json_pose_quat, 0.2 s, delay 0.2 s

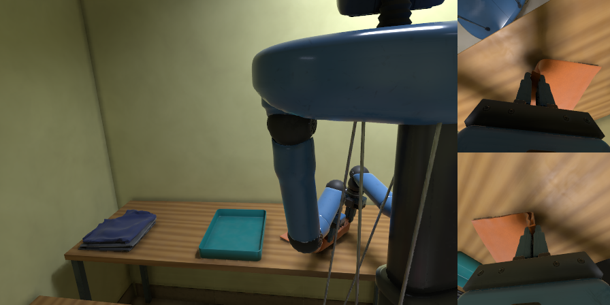R 513 -211 89, 12 10 -99, -81 -56 -16, 8. L 400 -50 85, 13 7 -99, 81 56 15, 15. Base. Camera -578 458 746, 96 -12 -25, -14 -99 -7
{"right": {"position": [0.513, -0.211, 0.089], "rotation": [0.073, -0.883, 0.463, -0.029], "gripper": 0.008}, "left": {"position": [0.400, -0.050, 0.085], "rotation": [0.042, 0.464, 0.883, 0.064], "gripper": 0.015}, "base": [0.000, 0.000, 0.000]}

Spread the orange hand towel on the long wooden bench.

{"right": {"position": [0.490, -0.227, 0.057], "rotation": [0.066, -0.883, 0.463, -0.027], "gripper": 0.004}, "left": {"position": [0.378, -0.065, 0.056], "rotation": [0.040, 0.464, 0.883, 0.061], "gripper": 0.008}}
